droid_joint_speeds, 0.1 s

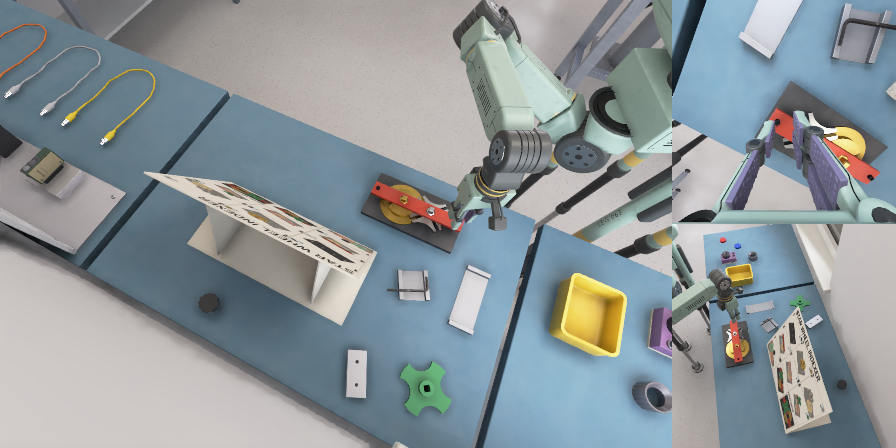R joints 37 112 -67 122 -60 96 -6, 532 183 94, 0 0 -100, 99 12 0, 22. Torso joints 568. Base. Camera 823 507 776, -1 -40 -92, -100 -2 2

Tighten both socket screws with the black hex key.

[-0.18, -0.12, 0.00, -0.21, -0.06, 0.11, -0.59, 0.81, 0.000, 0.000, 0.000, 0.00]
